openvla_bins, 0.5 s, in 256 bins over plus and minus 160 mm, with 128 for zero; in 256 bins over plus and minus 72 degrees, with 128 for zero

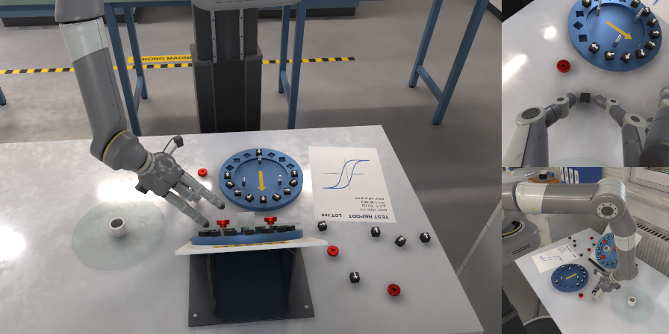R -167 61 1148, 47 38 80, 62 50 -60, 30, tips 0 -28 176, 30 125 157, 0 26 178, -30 123 159. Base. Camera 1600, 1 -73 -69

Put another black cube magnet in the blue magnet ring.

126 131 129 136 135 121 52 128 128 128 128 128 128 128 128 128 128 128 128 128 128 128
